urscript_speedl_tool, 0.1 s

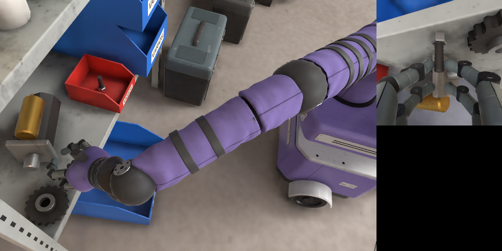R -202 614 280, -66 63 40, -52 0 -85, 12, tips 19 -14 147, 18 14 147, -18 14 147, -18 -14 147. Camera 677, 10 83 54, 99 -12 0

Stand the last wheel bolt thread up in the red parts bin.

speedl(in_tool([0.008, 0.015, -0.007, -0.01, 0.00, -0.01]), a=5)
rq_move(247)
set_thumb([0.000, 0.000, 0.000])
set_index([0.000, 0.017, 0.003])
set_middle([0.000, -0.018, 0.000])
set_ring([0.000, 0.018, 0.000])
